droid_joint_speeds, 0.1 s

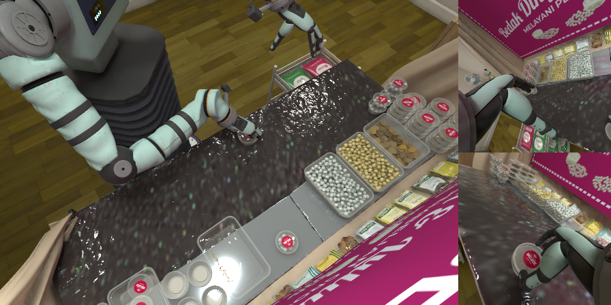R joints 32 30 -54 98 26 -81 116, 479 -87 20, 11 30 -95, 94 -34 1, 39, tips 13 4 98, 13 74 99, 6 37 56. L joints 71 8 -31 83 67 -131 97, 560 -24 317, 0 0 -100, -100 0 0, 81, tips 13 10 103, 18 -89 104, 3 -89 105. Torso joints 292. Camera 509 -573 775, -9 47 -88, 98 19 0

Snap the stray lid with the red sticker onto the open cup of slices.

[-0.03, -0.01, -0.03, -0.06, -0.10, 0.12, 0.01, 0.71, 0.000, 0.000, 0.000, 0.000, 0.000, 0.000, 0.000, 0.000, 0.000, 0.00, 0.00, 0.00, 0.00, 0.00, 0.00, 0.00, 0.00, 0.000, 0.000, 0.000, 0.000, 0.000, 0.000, 0.000, 0.000, 0.000, 0.000]
